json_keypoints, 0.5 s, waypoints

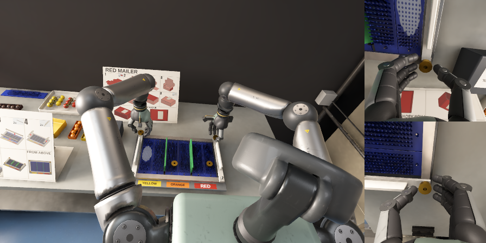R 634 -82 54, -2 -1 -100, 99 15 -2, 34, tips 0 -26 145, 23 23 146, 0 25 147, -23 24 146. L 632 309 53, -3 1 -100, -4 100 1, 33, tips 0 27 145, 23 -24 146, 0 -25 147, -23 -24 146. Base. Camera -81 181 806, 73 -8 -68, 0 -99 11
{"right": {"points": [636.0, -81.4, 174.1, 607.6, -86.0, 54.6, 660.5, -78.1, 53.7], "thumb": [0.0, -26.3, 145.1], "index": [23.0, 23.4, 146.3], "middle": [0.0, 25.0, 146.9], "ring": [-23.0, 23.5, 146.5]}, "left": {"points": [634.9, 308.5, 172.9, 630.5, 336.0, 53.2, 632.7, 282.6, 52.8], "thumb": [0.0, 26.5, 144.9], "index": [23.0, -23.6, 146.1], "middle": [0.0, -24.6, 146.5], "ring": [-23.0, -23.8, 146.3]}, "base": [0.0, 0.0, 0.000]}

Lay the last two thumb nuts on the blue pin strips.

{"right": {"points": [636.7, -83.0, 167.3, 610.9, -72.0, 47.7, 658.8, -94.6, 47.0], "thumb": [0.0, -26.6, 145.3], "index": [23.0, 24.3, 146.3], "middle": [0.0, 24.5, 146.8], "ring": [-23.0, 23.5, 146.1]}, "left": {"points": [634.0, 308.5, 166.6, 644.3, 331.5, 46.4, 617.0, 286.7, 46.9], "thumb": [0.0, 26.6, 145.1], "index": [23.0, -24.0, 146.2], "middle": [0.0, -24.7, 146.5], "ring": [-23.0, -24.1, 146.3]}, "base": [0.0, -0.1, 0.000]}
